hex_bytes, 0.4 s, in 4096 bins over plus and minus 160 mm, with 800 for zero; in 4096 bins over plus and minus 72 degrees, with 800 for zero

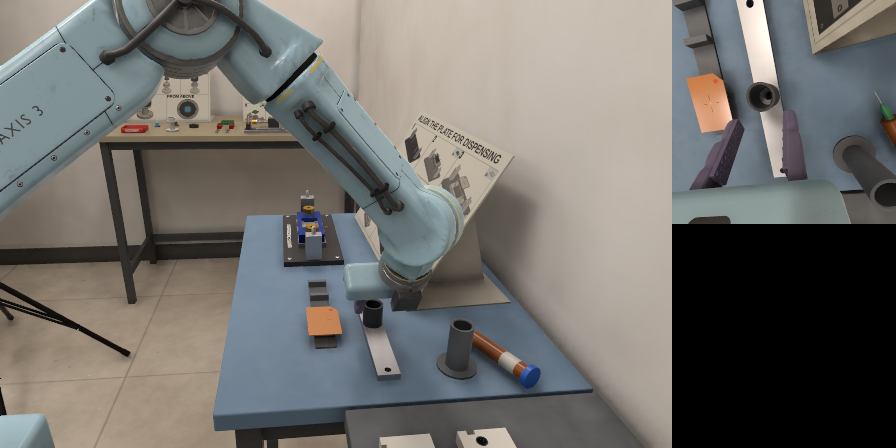R 90 373 589, -6 87 49, 99 -1 13, 44. Camera 436, 1 39 92, 100 -2 0

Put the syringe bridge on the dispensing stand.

80D7EE9277FD80780D63D
